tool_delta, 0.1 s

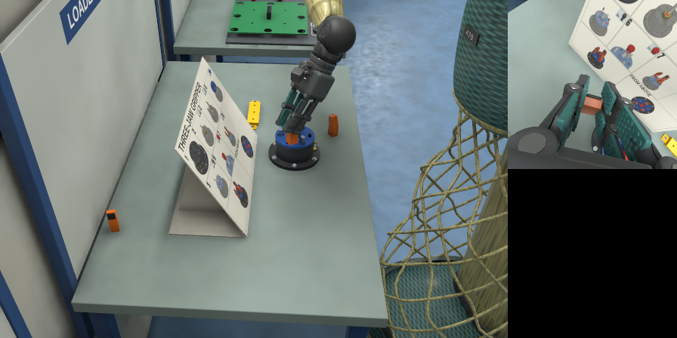R 86 721 1052, -42 88 -22, -46 0 89, 20. Base. Camera 944, 0 63 77, 100 0 0

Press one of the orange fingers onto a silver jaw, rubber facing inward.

R468542483508499486480 B500500500
